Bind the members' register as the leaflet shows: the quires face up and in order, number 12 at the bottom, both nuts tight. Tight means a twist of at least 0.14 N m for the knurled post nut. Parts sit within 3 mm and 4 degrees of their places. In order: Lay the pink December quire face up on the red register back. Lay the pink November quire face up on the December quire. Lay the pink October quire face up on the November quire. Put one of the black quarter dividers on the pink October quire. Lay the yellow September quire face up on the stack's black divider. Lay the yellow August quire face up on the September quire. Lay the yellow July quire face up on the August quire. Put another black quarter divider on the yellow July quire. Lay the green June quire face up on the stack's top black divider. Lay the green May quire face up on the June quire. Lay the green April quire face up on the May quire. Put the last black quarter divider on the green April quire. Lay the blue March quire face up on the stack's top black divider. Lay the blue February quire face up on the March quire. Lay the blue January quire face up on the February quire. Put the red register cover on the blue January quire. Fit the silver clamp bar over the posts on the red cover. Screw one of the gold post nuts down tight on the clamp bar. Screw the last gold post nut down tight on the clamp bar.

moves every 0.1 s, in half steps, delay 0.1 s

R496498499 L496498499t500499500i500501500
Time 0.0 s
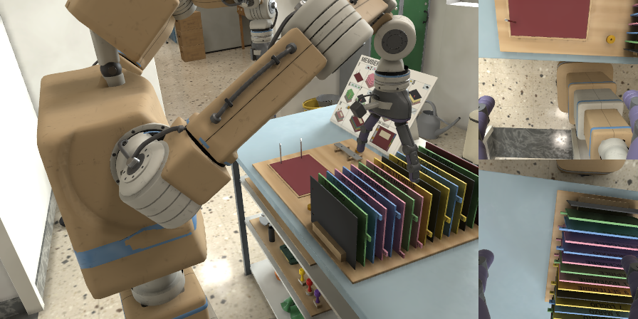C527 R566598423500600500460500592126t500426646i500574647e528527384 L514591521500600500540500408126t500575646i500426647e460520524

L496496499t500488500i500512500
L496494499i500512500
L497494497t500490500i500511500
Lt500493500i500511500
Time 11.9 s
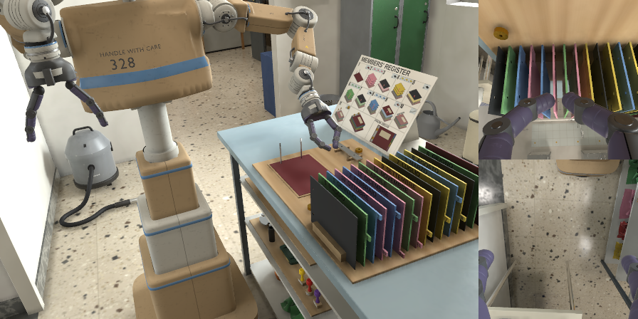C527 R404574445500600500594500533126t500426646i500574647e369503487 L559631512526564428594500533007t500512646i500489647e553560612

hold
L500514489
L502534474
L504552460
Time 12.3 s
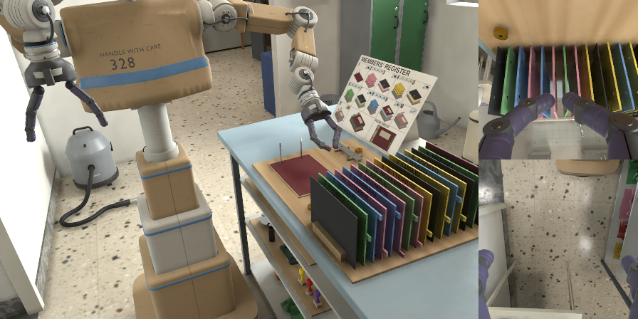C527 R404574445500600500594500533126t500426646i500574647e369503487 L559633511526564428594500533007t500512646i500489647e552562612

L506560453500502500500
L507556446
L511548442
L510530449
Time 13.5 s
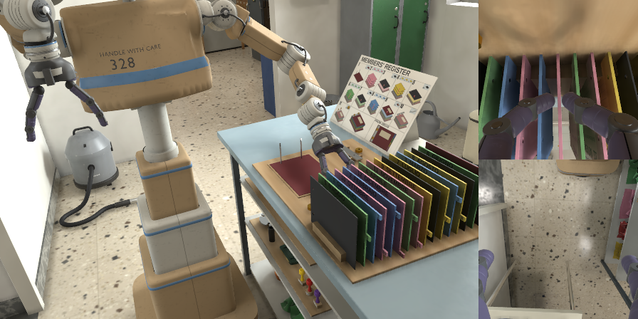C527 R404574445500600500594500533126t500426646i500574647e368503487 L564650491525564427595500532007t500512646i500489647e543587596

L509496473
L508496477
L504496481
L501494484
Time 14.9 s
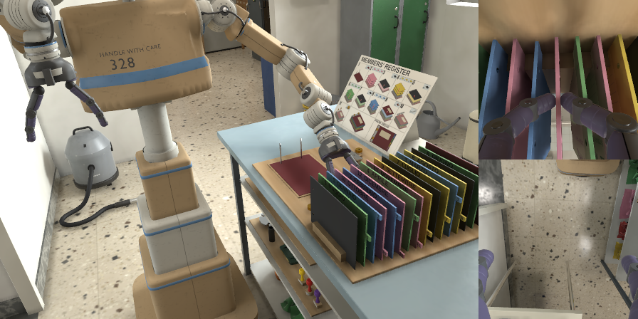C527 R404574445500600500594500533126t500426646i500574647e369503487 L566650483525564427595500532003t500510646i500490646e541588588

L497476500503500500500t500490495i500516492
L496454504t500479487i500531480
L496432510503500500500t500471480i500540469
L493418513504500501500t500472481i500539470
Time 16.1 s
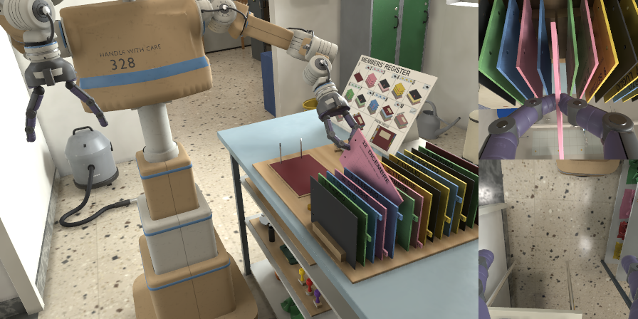C527 R404574445500600500594500533126t500426646i500574647e368503487 L565619487523569432595500532000t500505644i500496645e551574590

L495446509
L495456506
L497472503
L497486503
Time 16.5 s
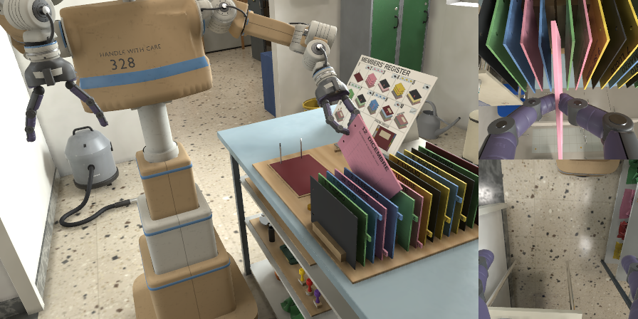C527 R404574445500600500594500533126t500426646i500574647e368503487 L565609488524569432595500533000t500505644i500494645e552569590

hold
hold
B499500500
B490500500
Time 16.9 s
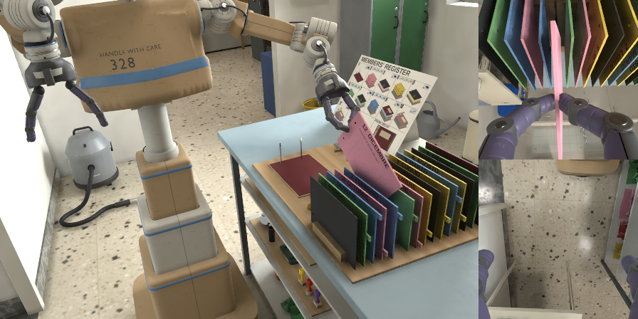C527 R404574445500600500594500533126t500426646i500574647e368503487 L565608488523570432595500533000t500505644i500493645e553569589

B475499500
B462498500
Li500540470 B458497500
B463498500
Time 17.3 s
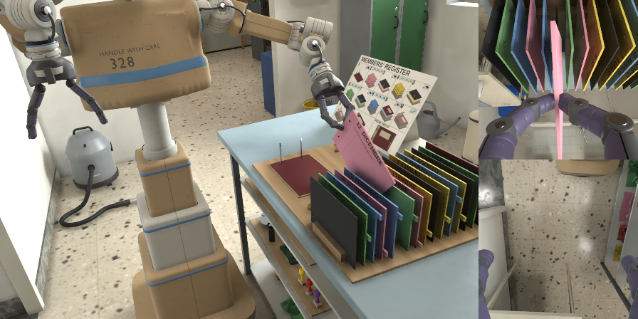C527 R401574453500600500594500533126t500426646i500574647e364502495 L562608496523570432595500533000t500506644i500492646e549568599

B477499500
hold
hold
hold
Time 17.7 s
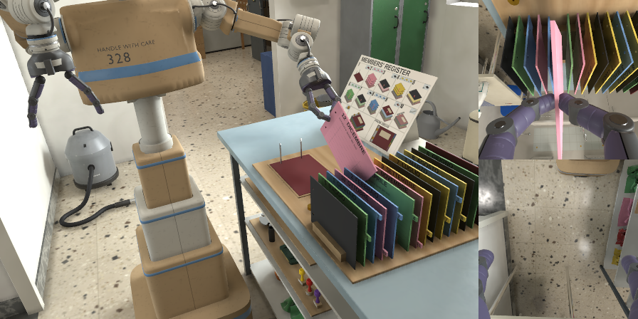C527 R396573465500600500594500533126t500426646i500574647e362504505 L557607507523569432595500532000t500506644i500493646e545569607

hold
hold
hold
hold
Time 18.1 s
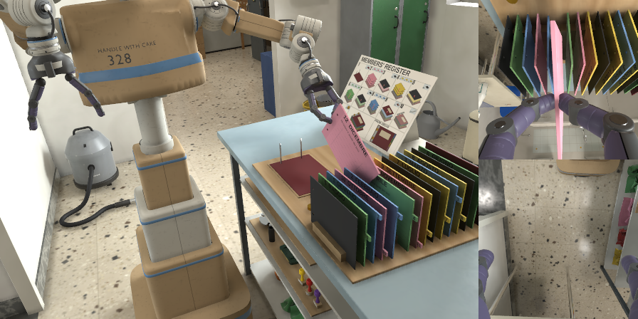C527 R397574463500600500594500533126t500426646i500574647e361503505 L557608506524570432595500533000t500506644i500493646e545568608

hold
hold
hold
L492476514497500500500
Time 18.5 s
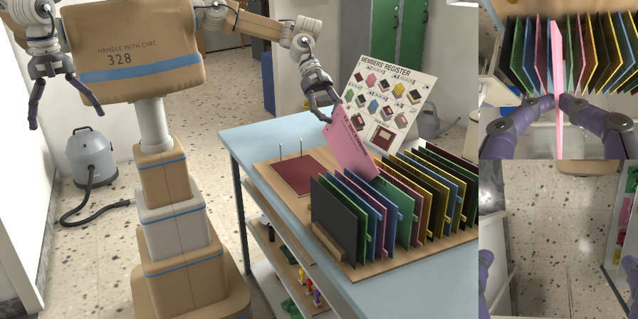C527 R397574463500600500594500533126t500426646i500574647e361503505 L558608506523570432595500533000t500506644i500493646e545569607

L490456526496498504500
L486450536490492510500
L484454540485486516500
L483470542482484522500
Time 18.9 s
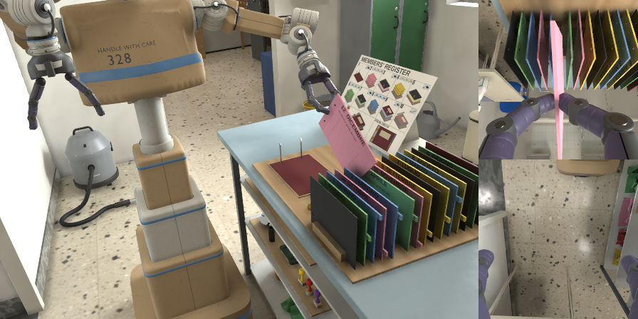C527 R397574463500600500594500533126t500426646i500574647e361503505 L556601510523568430594504535000t500506644i500493646e547565612

L484482540480484525500
L480492536477484525500e504412572
L474498533475484523500e503358547
L469506534475486523500e496360519
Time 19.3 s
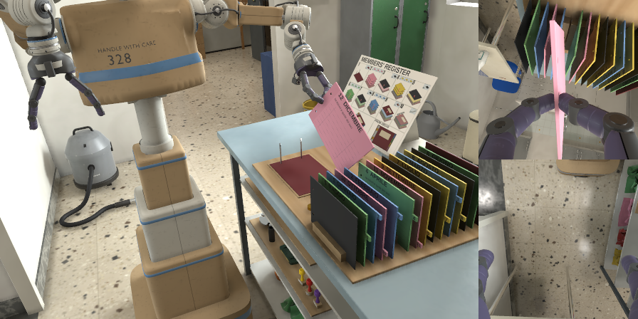C527 R397574463500600500594500533126t500426646i500574647e361503505 L553597518521561424586525544000t500506644i500492646e548552626

L472510539475484523500t500474484i500541468e493408507
L472516542475484523500e495466506
L472518542475486523500
L469524545474486525500
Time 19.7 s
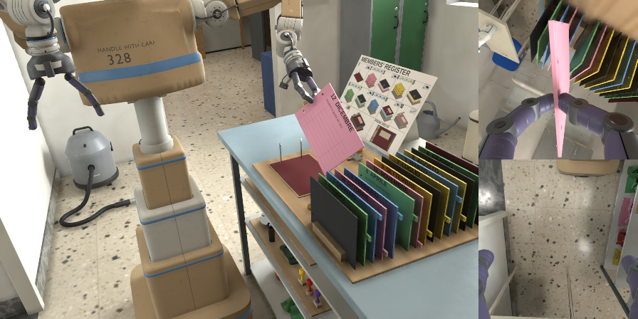C527 R397574463500600500594500533126t500426646i500574647e361503505 L546601526521551416573549548000t500506645i500492646e547531629

L465528544472486524500
L463532542472486524500
L463534542474486522500
L460536545472488524500
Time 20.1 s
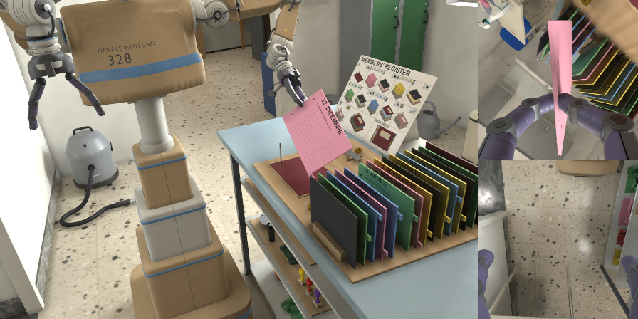C527 R397574463500600500594500533126t500426646i500574647e361503505 L540606534521541411560567544000t500506645i500492646e547540631

L460538545472488524500
L462540547472488524500
L465542546472490524500
L466542545472490524500
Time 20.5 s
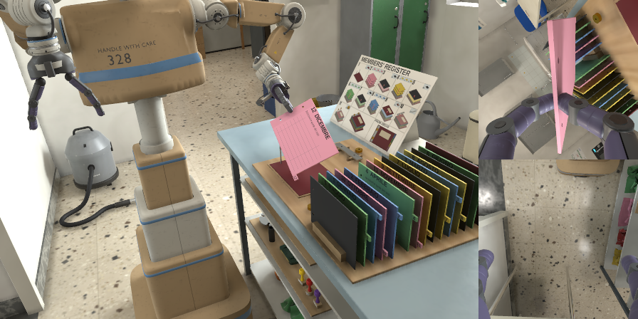C527 R397574463500600500594500533126t500426646i500574647e361503505 L533615543523528407542583535000t500506645i500492646e544558634

L467544544474490525500
L470544543474492525500e450572536
L476544543474494525500e441564543
L486546544475492526500e435560543
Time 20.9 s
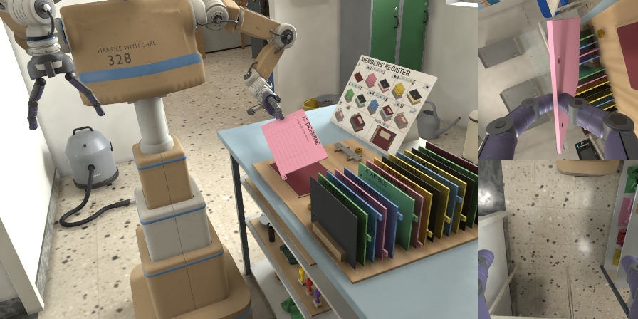C527 R397574463500600500594500533126t500426646i500574647e361503505 L526624552525514404524595520000t500506644i500492646e535575641

L493550546475492526500e429558541
L507552545479494522500e429550535
L520554543484496518500t500475485i500542467e433542528
L528544534492496512500e448530517
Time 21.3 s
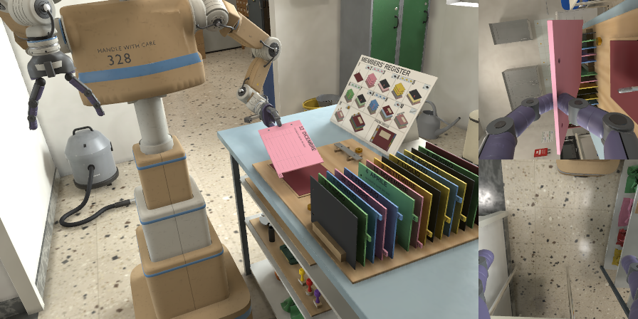C527 R397574463500600500594500533126t500426646i500574647e362503505 L526635562528502404506600504000t500506644i500492646e521586649

L529530522497498506500e468518511
L519514512
hold
hold
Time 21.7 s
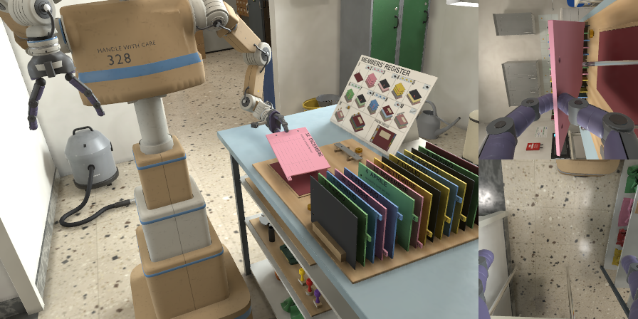C527 R397574463500600500594500533126t500426646i500574647e362504505 L532642567529500404500600500000t500506644i500492646e513591652

hold
L501504496500494500500
L504512493499490499500
L505516491499488499500
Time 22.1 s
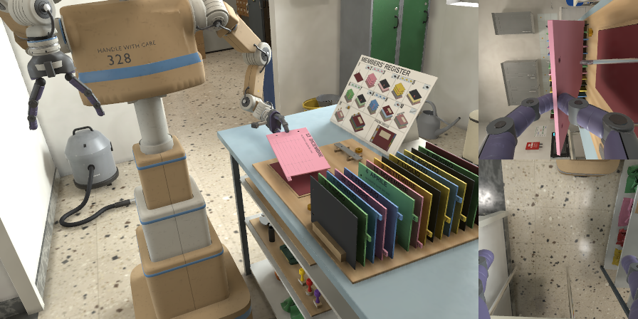C527 R397574463500600500594500533126t500426646i500574647e362503505 L532643567530500405500600500000t500506644i500492646e513591652

L504514493500488500500
L503508497i500542466
hold
hold
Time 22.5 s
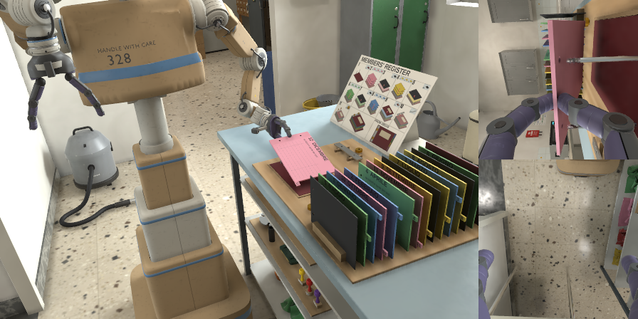C527 R397574463500600500594500533126t500426646i500574647e362503505 L533646565537500407500600500000t500506644i500492646e508595650

hold
L499500501
L499502501
L499504501
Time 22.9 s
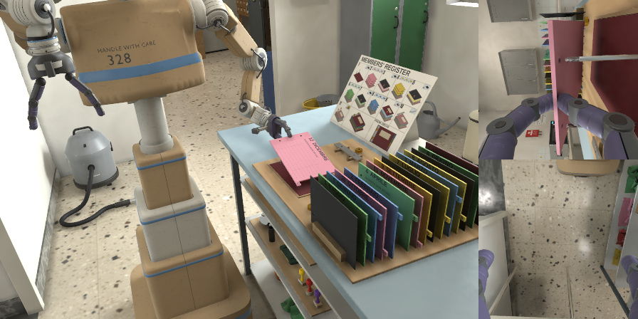C527 R397574463500600500594500533126t500426646i500574647e362503505 L534647565537500407500600500000t500506644i500492646e508596650

L499504501
L499506501
L497506500
hold
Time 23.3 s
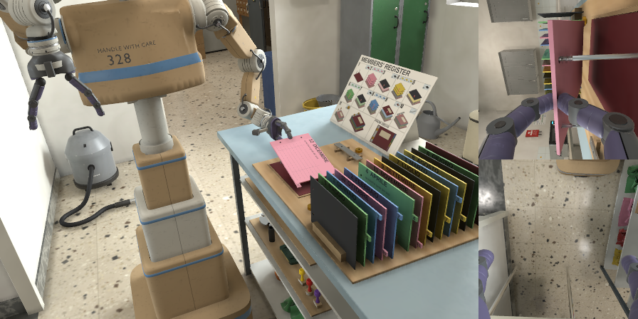C527 R397574463500600500594500533126t500426646i500574647e362503505 L534649565537500407500600500000t500506644i500492646e507597649

hold
hold
L497512500504500501500t500487494i500525486
L499524499510500504500t500501500i500501500
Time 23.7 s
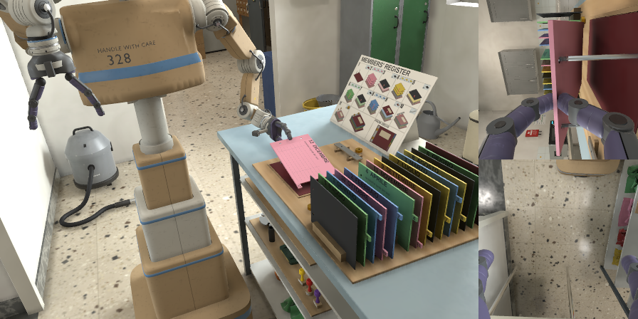C527 R397574463500600500594500533126t500426646i500574647e362504505 L534649565537501407500600501000t500506644i500492646e507597649

L500524497519500506500t500502500i500498500
L501518496529500510500t500502500
L501516496536500512500
L500518497537500513500
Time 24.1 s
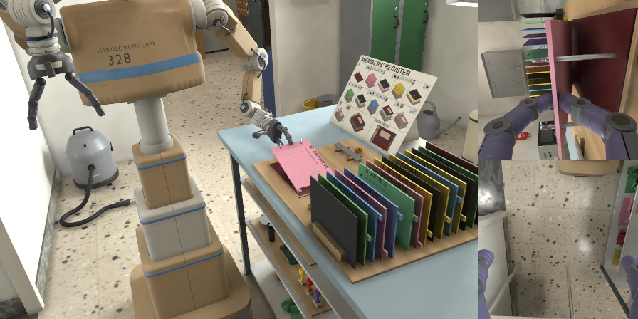C527 R397574463500600500594500533126t500426646i500574647e362504505 L534655565537514408495599513003t500509645i500490647e511594650

L498518496536500512500
L497516497536500512500t500499499
L497514497536502512500
L497512500531502510500
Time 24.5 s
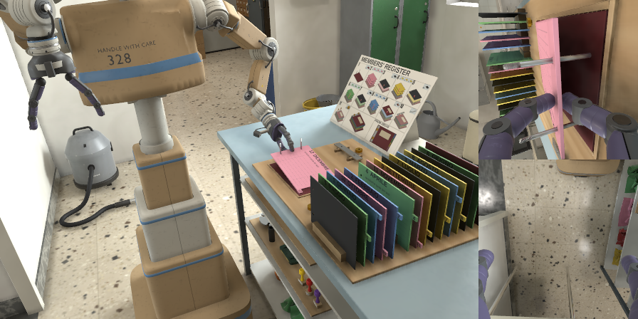C527 R397574463500600500594500533126t500426646i500574647e362503505 L534660564535540415487591538004t500509645i500490646e521585650

L495506511519500506500
L491500524t500498499
L488492530
L490480526t500497499
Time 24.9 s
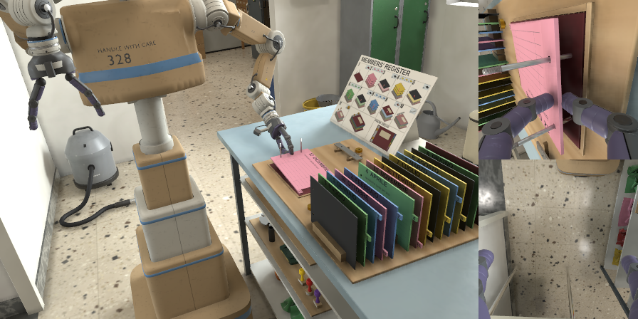C527 R397574463500600500594500533126t500426646i500574647e362503505 L534662566532554422482584551005t500510645i500488647e526580649

L495464517500502497500t500499500
L499450513500504494500t500502501i500499500
L502434513498508490500t500504502
L502422513498512482500
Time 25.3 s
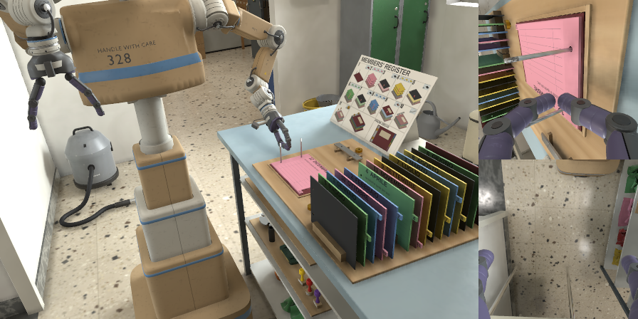C527 R397574463500600500594500533126t500426646i500574647e362503505 L532656570532554422484584552002t500508644i500490646e529574651

L504422507498520470500
L509428503497526459500
L513440495497528453500t500501500
L515450490498528452500
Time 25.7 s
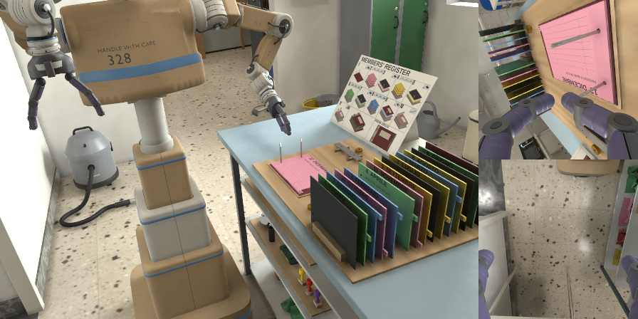C527 R397574463500600500594500533126t500426646i500574647e362503505 L534641572531548418508585552006t500511646i500489646e536563649

L521462481501528452500
L525470474504528449500
L530478465508526450500
L534484458511524450500
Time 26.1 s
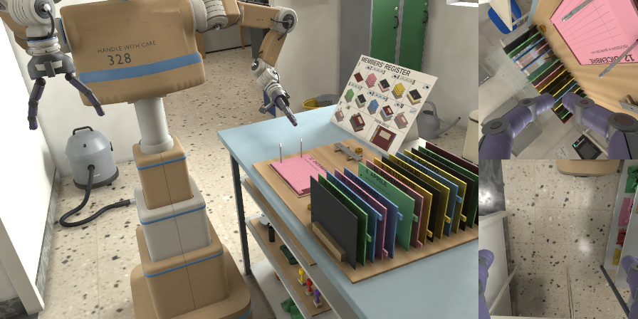C527 R397574463500600500594500533126t500426646i500574647e362503505 L538632568528539412547574548007t500512646i500489646e539559645

L541494451515522454500
L548500443523522455500
L553508435528520458500
L556514429534520461500
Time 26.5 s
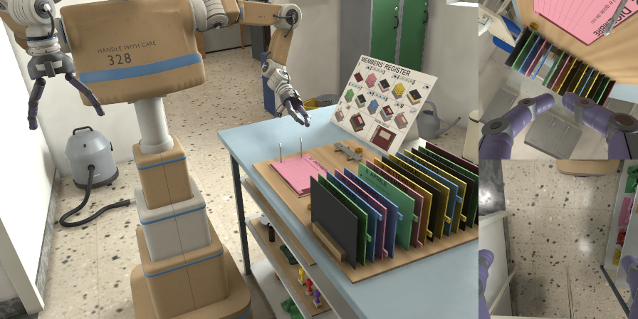C527 R397574463500600500594500533126t500426646i500574647e361503505 L547631557526539412576548544007t500512646i500489646e543556639

L557518427538520465500
L558520423540522469500
L561528415539520473500
L559538408535516480500e484598458
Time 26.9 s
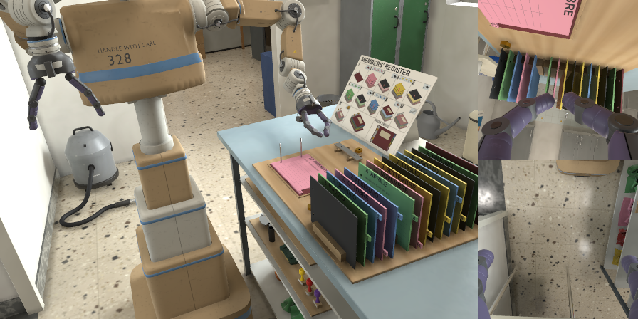C527 R397574463500600500594500533126t500426646i500574647e361503505 L560636541526554419591515539007t500512646i500489646e545556634

L542544405522510491500
L521544407511506497500
L496540425
L481528452
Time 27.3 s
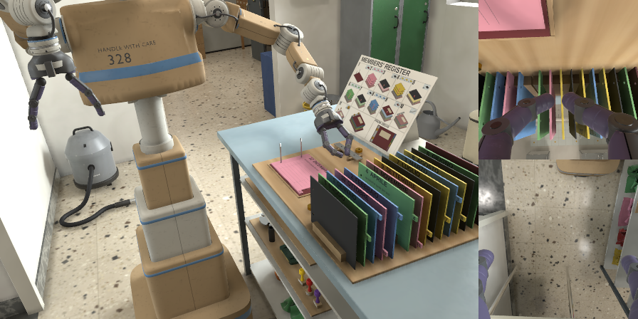C527 R397574463500600500594500533126t500426646i500574647e361503505 L571646521525563427595500532007t500512646i500489646e541577622

L482516478
hold
hold
hold
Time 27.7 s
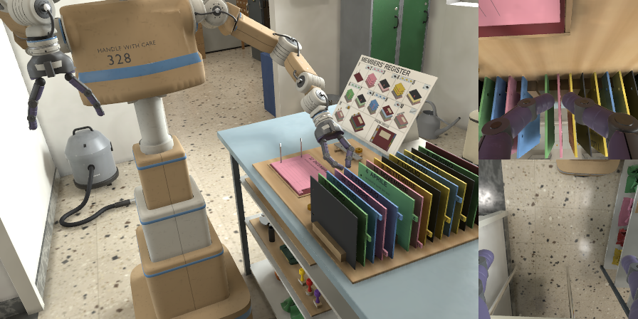C527 R397574463500600500594500533126t500426646i500574647e361503505 L569650514525564427595500532007t500512646i500489646e538582616

hold
B505500500
B515500500
B524500500
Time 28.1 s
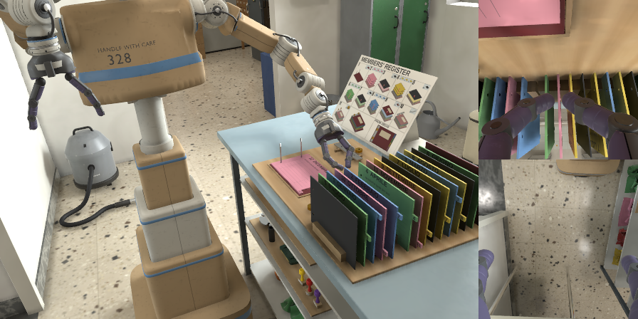C527 R397573463500600500594500533126t500426646i500574647e361503504 L569650514525564427595500532007t500512646i500489646e538582615

B531499500
B534499500
B532500500
B525500500
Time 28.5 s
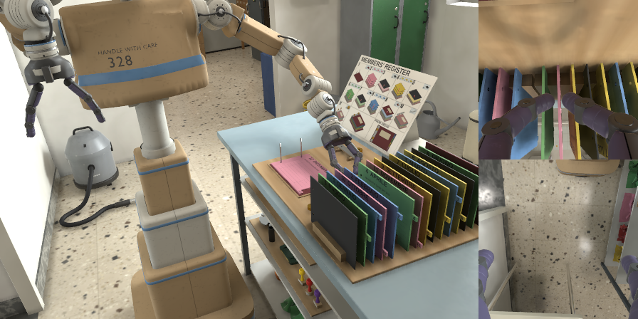C527 R401574451500600500594500533126t500426646i500574647e366504492 L573651502525564427595500532007t500512646i500489646e542583603

B517500500
hold
hold
hold
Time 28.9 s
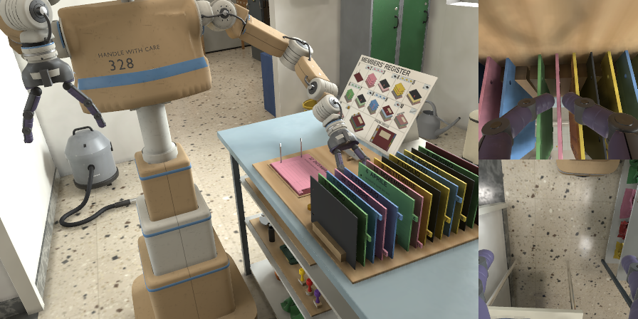C527 R404574444500600500594500533126t500426646i500574647e367503486 L575651495525564427595500532007t500512646i500489646e545582597

hold
hold
hold
hold
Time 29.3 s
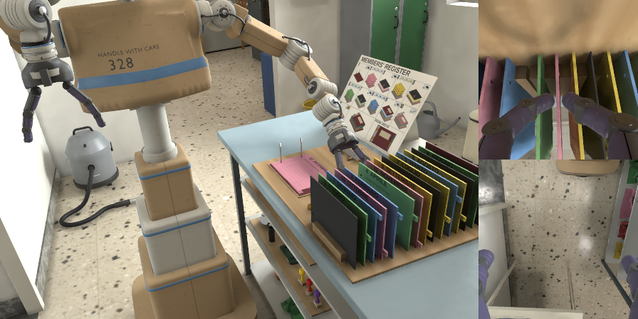C527 R403574444500600500594500533126t500426646i500574647e368503486 L575650495525564427595500532007t500512646i500489646e545582597

hold
hold
hold
L501496484
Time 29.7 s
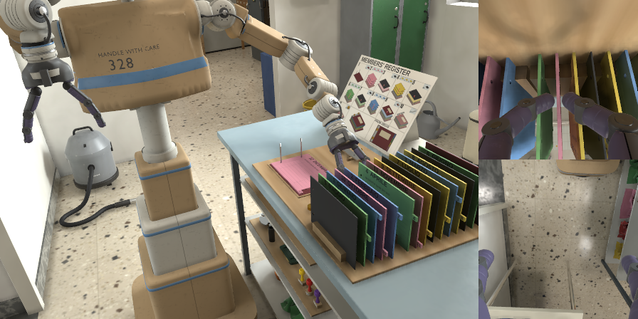C527 R403574444500600500594500533126t500426646i500574647e367503486 L575650495525564427595500532007t500512646i500489646e545582597

L506496467
L509494464
L508494471
L506494476
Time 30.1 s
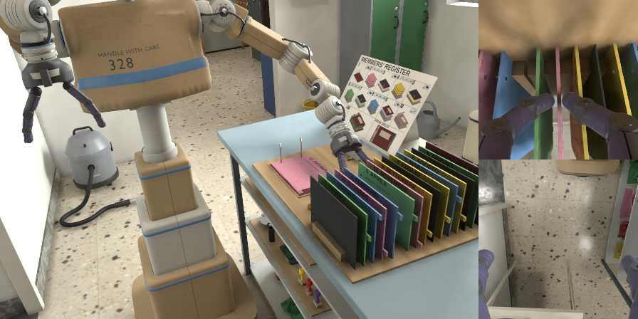C527 R403574444500600500594500533126t500426646i500574647e368503486 L577650490525564427595500532007t500512646i500489646e544584592

L502494483
hold
L499496499
L500496500500500500500t500502501i500498501
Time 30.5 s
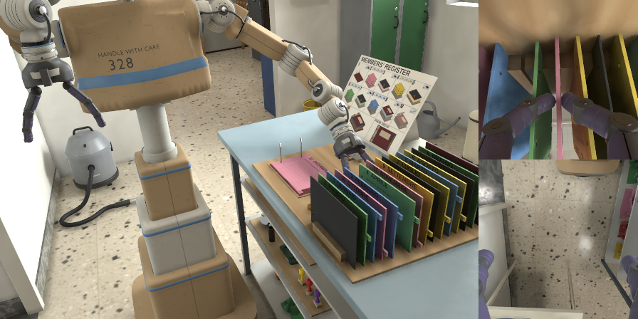C527 R403574444500600500594500533126t500426646i500574647e367503486 L578650487525564427595500532004t500510645i500490646e543585588

hold
Lt500503501
Li500498501
Lt500498501i500503501
Lt500497501i500504501
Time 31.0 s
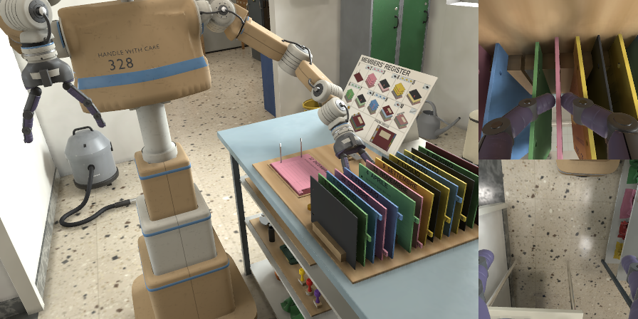C527 R403574444500600500594500533126t500426646i500574647e368503486 L578650487525564428595500532004t500510645i500490646e543585588

Lt500497501i500505500
Lt500495498i500509496
Lt500484491i500525485
Lt500474482i500538472
L496492502t500478486i500533478
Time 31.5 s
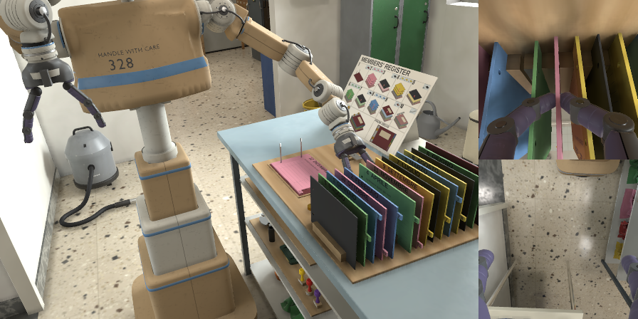C527 R403574444500600500594500533126t500426646i500574647e368503486 L578650486525564427595500532000t500508646i500492647e543585587

L496474504501500501500t500485492i500524486
L496454507504500501500t500489494i500519490
L496434510506500503500t500488494
L495422511507500501500t500486493i500521488
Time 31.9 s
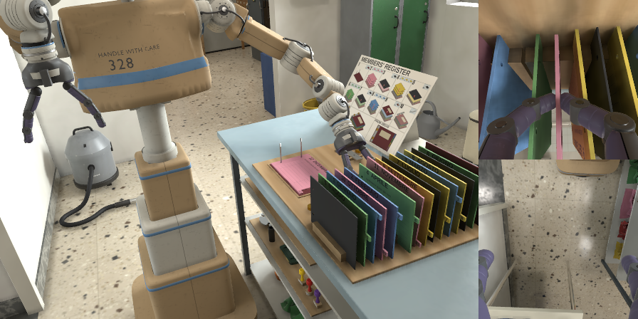C527 R403574444500600500594500533126t500426646i500574647e367503486 L578646487524565428595500532000t500508645i500493646e545582589

L495416511509500503500t500483491i500525485
L496418510507500504500t500480489i500529482
L495428509506500503500t500477486i500532478
L496440507506500503500t500475484i500536475
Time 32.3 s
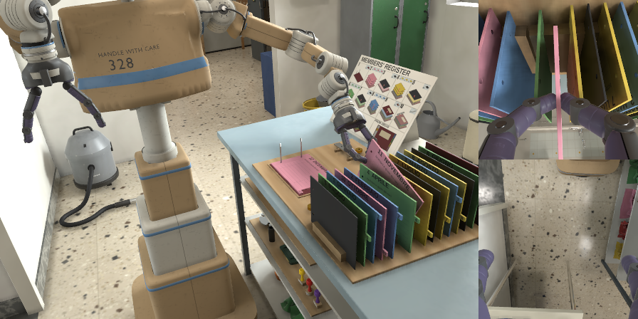C527 R403574444500600500594500533126t500426646i500574647e367503486 L577630489523570432595500532000t500508645i500493646e550573591

L496446507t500473482i500538471
L496448507i500536473
L496444507t500475484i500536473
L495444509
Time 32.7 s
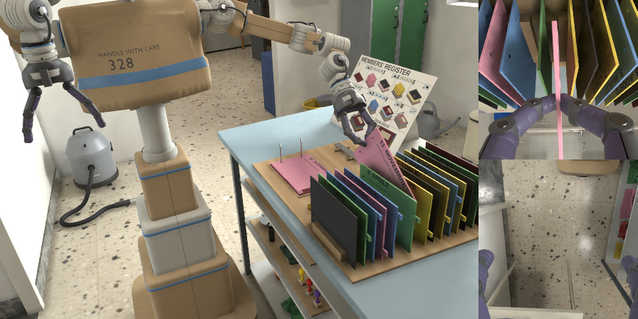C527 R403574444500600500594500533126t500426646i500574647e367503486 L577619490522572434595500533000t500505644i500496645e552568591

L496446507
L495456506
L496470504
hold
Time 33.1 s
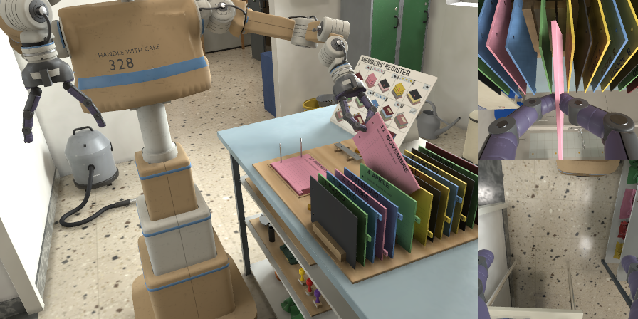C527 R403574444500600500594500533126t500426646i500574647e367503486 L577609491522572434595500532000t500506644i500495645e553564592

hold
hold
L496496502t500474483i500538471 B496500500
B484502500
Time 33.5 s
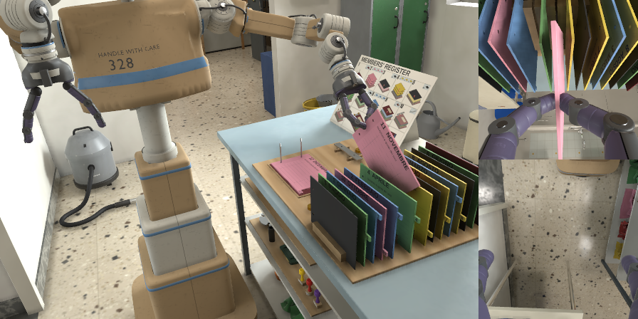C527 R403574444500600500594500533126t500426646i500574647e367503486 L577608491522572434595500532000t500506644i500494646e554563592

B468504500
B458505500
B457505500
Li500540470 B465504500
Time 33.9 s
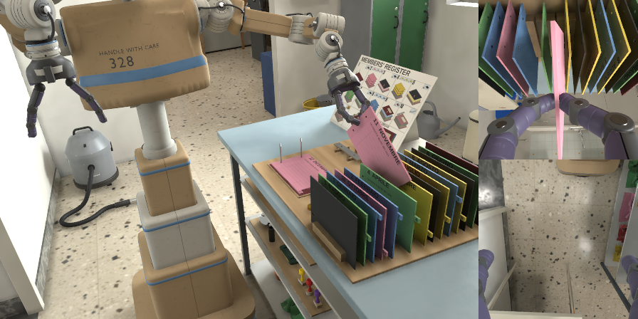C527 R401573455500600500594500533126t500426646i500574647e364502497 L574608502522572434595500532000t500506644i500493646e551563604

B480502500
hold
L500502486501500499500
hold
